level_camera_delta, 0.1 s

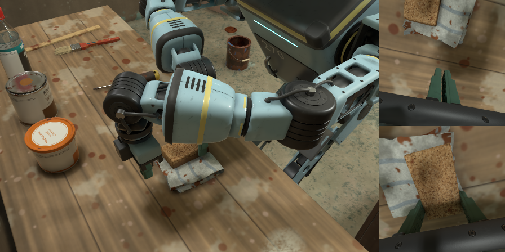R 14 643 624, 0 100 0, -53 0 84, 61. L -93 588 484, 7 100 3, 53 -1 -85, 4. Camera 672, 0 68 73, 100 0 0

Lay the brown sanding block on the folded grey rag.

R491502494500500500490 L500500500500500500503
